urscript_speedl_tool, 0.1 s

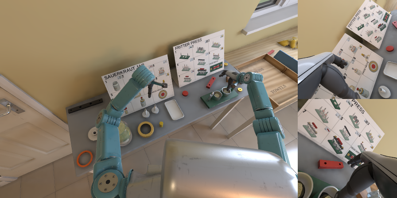R 496 764 618, -2 99 13, -17 -13 98, 96, tips 15 -12 123, 21 106 124, 4 107 125. L -14 593 462, 0 100 0, -5 0 -100, 96, tips 15 12 123, 21 -106 124, 4 -106 125. Base. Camera 846, -3 84 54, 100 4 0

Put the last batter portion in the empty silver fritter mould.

speedl(in_tool([-0.007, -0.008, 0.041, 0.00, -0.03, 0.06]), a=5) # right
rq_move(0) # right
set_thumb([0.000, 0.000, 0.000]) # right
set_index([0.000, 0.000, 0.000]) # right
set_middle([0.000, 0.000, 0.000]) # right
speedl(in_tool([0.000, 0.000, 0.000, 0.00, 0.00, 0.00]), a=5) # left
rq_move(0) # left
set_thumb([0.000, 0.000, 0.000]) # left
set_index([0.000, 0.000, 0.000]) # left
set_middle([0.000, 0.000, 0.000]) # left
set_base([0.000, 0.000, 0.00])
